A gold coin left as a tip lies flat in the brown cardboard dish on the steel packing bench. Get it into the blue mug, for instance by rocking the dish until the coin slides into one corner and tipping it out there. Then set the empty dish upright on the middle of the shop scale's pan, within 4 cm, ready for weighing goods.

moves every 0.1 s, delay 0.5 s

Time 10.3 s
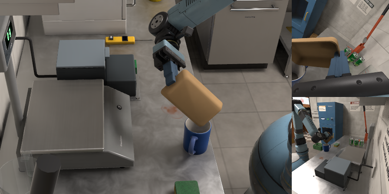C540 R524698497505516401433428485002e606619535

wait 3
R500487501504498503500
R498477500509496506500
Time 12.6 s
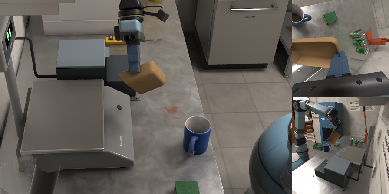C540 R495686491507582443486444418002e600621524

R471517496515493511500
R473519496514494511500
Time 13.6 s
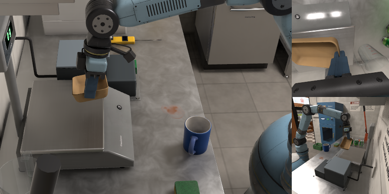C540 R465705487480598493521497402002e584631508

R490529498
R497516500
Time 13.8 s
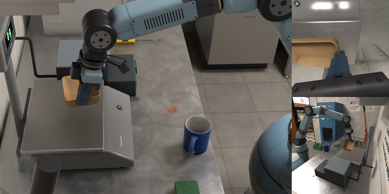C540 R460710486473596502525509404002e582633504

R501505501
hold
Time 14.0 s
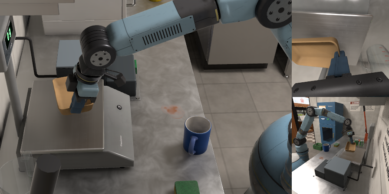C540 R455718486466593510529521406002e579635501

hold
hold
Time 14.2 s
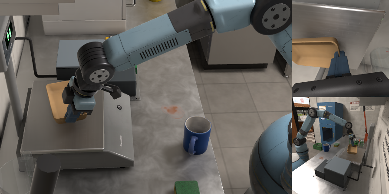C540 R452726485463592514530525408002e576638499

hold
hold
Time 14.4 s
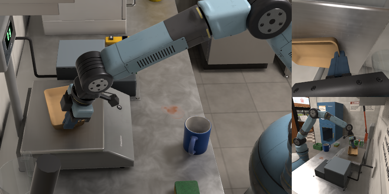C540 R451729485463592513530526408002e576638499

R500498501
hold
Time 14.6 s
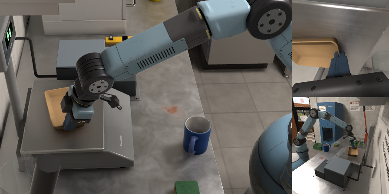C540 R451729485463592513529525408002e576638499

hold
R501498501
hold
R501498501500500501526
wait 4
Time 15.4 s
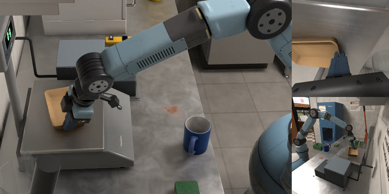C540 R451729485463592513529525408002e576638499

hold
R501495500
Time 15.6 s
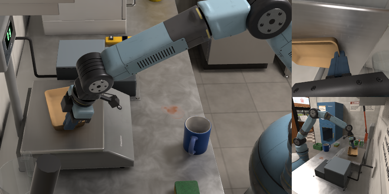C540 R452729485462592513529526408007e576638499

R505484499
R511471497500500500517
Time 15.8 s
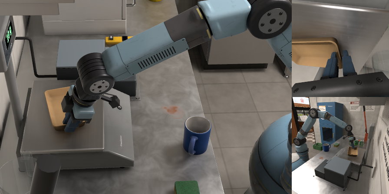C540 R452729485462592514529526408025e576638499

R517458495
R519450494500500500532
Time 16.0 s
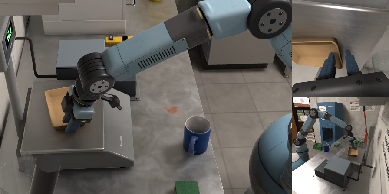C540 R452729485462592514529526408028e576638499

R520446494
R518450495
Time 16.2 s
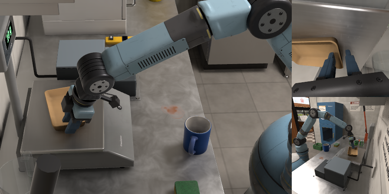C540 R452728485462592514529526408028e578637499

R511468497
hold
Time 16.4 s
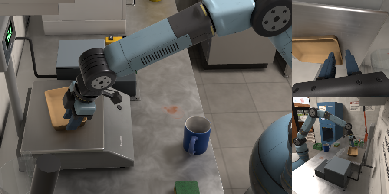C540 R454721484462592514529526408030e582634499

hold
hold
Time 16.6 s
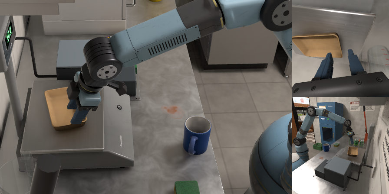C540 R459710482462591513529526408048e587630500

hold
hold
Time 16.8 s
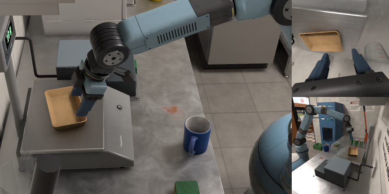C540 R462701481462591513529526408060e591628500

hold
hold
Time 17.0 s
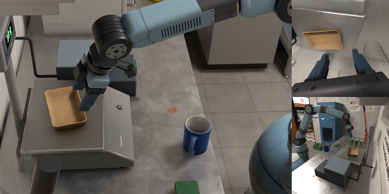C540 R462700481462592514529526408060e591628500

hold
hold
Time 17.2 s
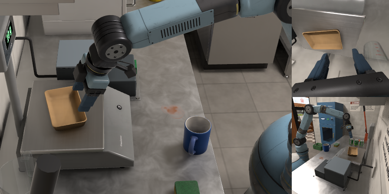C540 R462700481462592514529526408060e591628500

hold
hold
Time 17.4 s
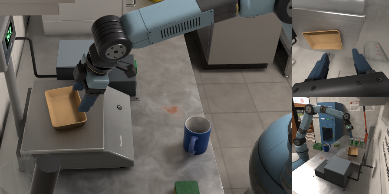C540 R462700481462592514529526408060e591628500

hold
hold
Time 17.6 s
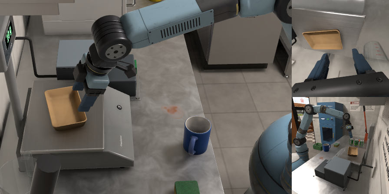C540 R462700481462592514529526408060e591628500

hold
hold
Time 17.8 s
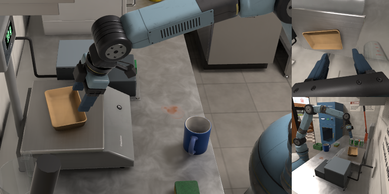C540 R462700481462592514529526408060e591628500

done
